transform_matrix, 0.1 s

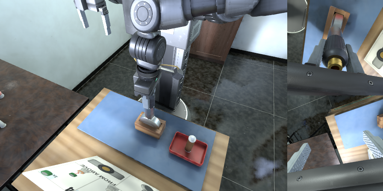R 370 -113 356, 0 0 -100, 0 100 0, 110. L 465 186 201, 0 0 -100, 99 17 0, 39. Camera 761 380 623, -54 -40 -74, -55 83 -4
right matrix: -1.000 0.000 0.000 0.370 0.000 1.000 0.000 -0.113 0.000 0.000 -1.000 0.356; gripper: 0.110
left matrix: -0.171 0.985 -0.001 0.465 0.985 0.171 -0.001 0.186 -0.001 -0.001 -1.000 0.201; gripper: 0.039

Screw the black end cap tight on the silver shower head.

right matrix: -1.000 0.000 -0.001 0.370 0.000 1.000 0.000 -0.113 0.001 0.000 -1.000 0.356
left matrix: 0.228 0.974 -0.001 0.466 0.974 -0.228 0.000 0.186 -0.001 -0.001 -1.000 0.202; gripper: 0.029
